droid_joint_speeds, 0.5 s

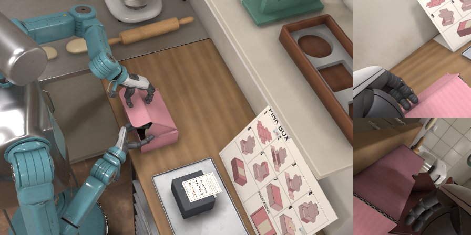R joints -9 24 -27 127 -162 15 94, 428 -84 1015, 100 1 -10, 0 100 10, 29, tips 15 24 124, 22 69 125, 4 69 125. L joints 79 19 -76 120 44 -100 92, 427 0 1083, -2 -14 -99, -100 0 2, 46, tips 15 -16 125, 21 -77 126, 4 -77 125. Torso joints 381. Base. Camera 133 -862 2353, 26 50 -83, 92 -38 6

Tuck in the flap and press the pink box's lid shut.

[-0.31, 0.05, 0.14, 0.19, 0.30, -0.06, -0.36, 0.69, 0.000, 0.000, 0.000, 0.000, 0.000, 0.000, 0.000, 0.000, 0.000, 0.00, 0.00, 0.00, -0.01, 0.00, 0.00, 0.00, 0.53, 0.000, 0.000, 0.000, 0.000, 0.000, 0.000, 0.002, 0.001, 0.003, 0.000, 0.000, 0.000, 0.000]
